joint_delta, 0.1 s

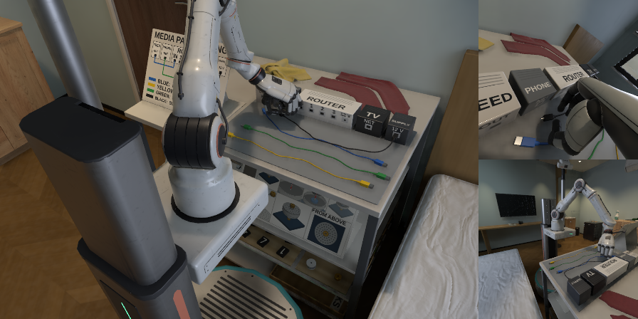R joints -25 39 105 -74 55 118, 640 115 19, 7 -1 -100, 50 -87 4, 10, tips 24 44 155, 25 90 157, 9 62 105, -14 57 94, -30 56 85. Torso joints 545. Base. Camera -373 -469 797, 59 48 -65, 58 -81 -8

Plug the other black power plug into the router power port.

R500500498503499500499t500501500i500499500m500500500l500500500
